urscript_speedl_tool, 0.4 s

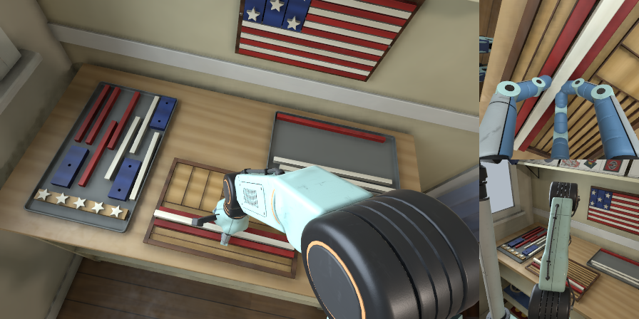R 43 765 186, -8 99 -7, 20 9 98, 10, tips 0 -20 146, 7 7 143, -6 7 143. Base. Camera 1647, 9 88 46, 99 -10 0

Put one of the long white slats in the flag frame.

speedl(in_tool([0.000, 0.000, 0.004, 0.00, 0.00, 0.00]), a=5)
rq_move(255)
set_thumb([0.000, 0.000, 0.000])
set_index([0.000, 0.000, 0.000])
set_middle([0.000, 0.000, 0.000])
set_base([0.000, 0.000, 0.000])
